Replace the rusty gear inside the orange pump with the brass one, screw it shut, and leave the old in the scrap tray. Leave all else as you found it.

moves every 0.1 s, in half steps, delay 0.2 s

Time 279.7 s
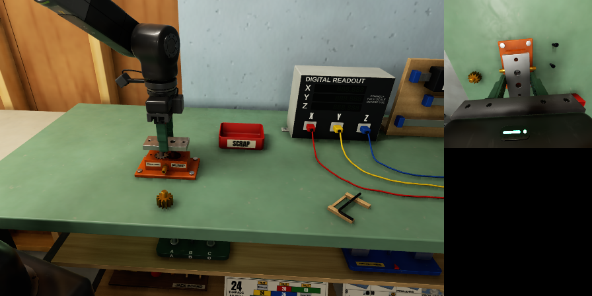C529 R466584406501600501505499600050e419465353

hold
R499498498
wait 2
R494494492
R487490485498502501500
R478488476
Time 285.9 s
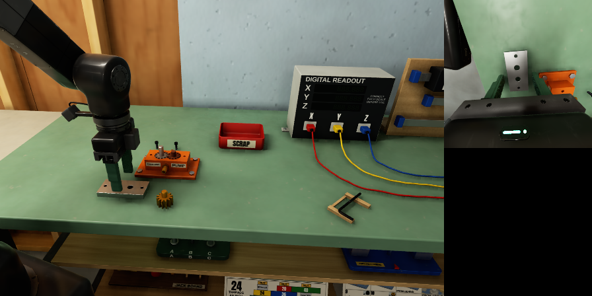C529 R445594383500600500506500600060e411461341

R527456517
R528466524
R533480533
R539490536
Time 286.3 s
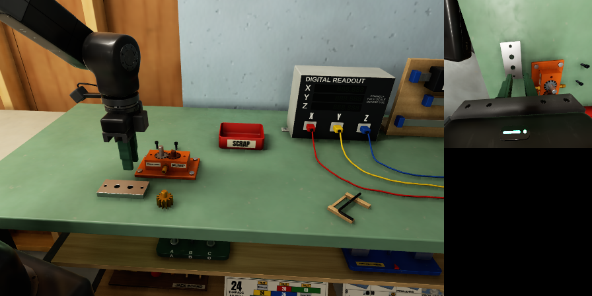C529 R450585387500600500506500600024e410460336

R541496540
R541498540
R541498540
R541496540
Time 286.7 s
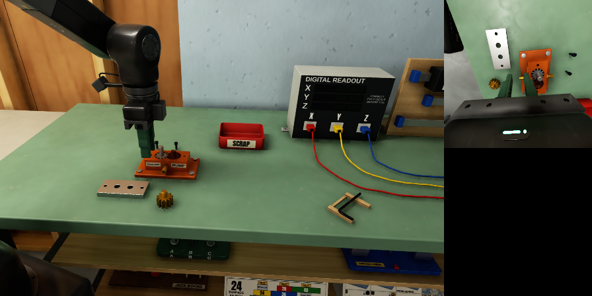C529 R459583395500600500506500600024e413461342

R537500537
R532506534
R522512524
R511514512
